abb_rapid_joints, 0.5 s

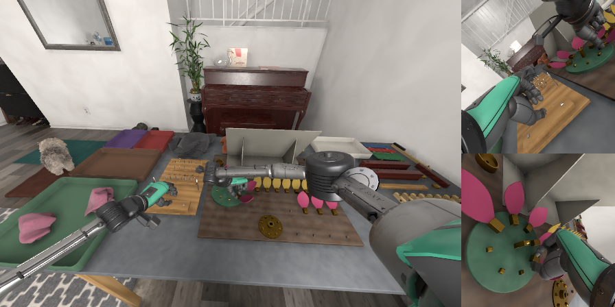R joints 73 26 -97 78 44 -100 109, 512 -196 45, -20 -18 -96, 56 -83 4, 3, tips 15 33 124, 16 57 126, 7 45 63, -10 43 56, -22 41 51. L joints 44 47 -67 98 30 -21 29, 545 75 80, 34 -25 -91, -72 55 -42, 15, tips 15 -31 125, 21 -62 126, 4 -62 126, -12 -62 122, -28 -65 109. Torso joints 320. Base. Camera 109 -27 591, 76 -25 -60, -30 -95 2
T_ROB_R: MoveAbsJ [73.0,25.9,-96.7,78.1,43.8,-99.9,109.1], vmax, fine, tool0;
T_ROB_R: g_MoveTo 3.0;
T_ROB_R: Set_thumb [15.4,33.0,123.6];
T_ROB_R: Set_index [16.1,56.9,126.0];
T_ROB_R: Set_middle [6.7,45.1,63.0];
T_ROB_R: Set_ring [-9.8,42.9,55.8];
T_ROB_R: Set_little [-21.8,41.5,50.9];
T_ROB_L: MoveAbsJ [44.3,46.6,-66.7,98.4,30.1,-21.2,29.3], vmax, fine, tool0;
T_ROB_L: g_MoveTo 15.4;
T_ROB_L: Set_thumb [15.2,-31.5,124.6];
T_ROB_L: Set_index [21.0,-62.0,125.7];
T_ROB_L: Set_middle [4.1,-61.9,125.5];
T_ROB_L: Set_ring [-12.5,-62.3,121.7];
T_ROB_L: Set_little [-27.6,-64.5,109.1];
Set_torso [320.0];
Set_base [0.0,0.0,0.0];

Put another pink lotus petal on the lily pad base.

T_ROB_R: MoveAbsJ [72.6,25.5,-96.7,77.2,43.5,-99.3,108.9], vmax, fine, tool0;
T_ROB_R: g_MoveTo 0.0;
T_ROB_R: Set_thumb [17.0,51.4,117.0];
T_ROB_R: Set_index [19.5,36.2,117.3];
T_ROB_R: Set_ring [-9.9,43.1,55.5];
T_ROB_R: Set_little [-21.3,41.3,51.5];
T_ROB_L: MoveAbsJ [44.4,46.5,-66.8,98.2,30.2,-21.2,29.2], vmax, fine, tool0;
T_ROB_L: g_MoveTo 15.3;
T_ROB_L: Set_thumb [15.2,-31.6,124.6];
T_ROB_L: Set_index [21.0,-61.6,125.7];
T_ROB_L: Set_middle [4.1,-62.2,125.5];
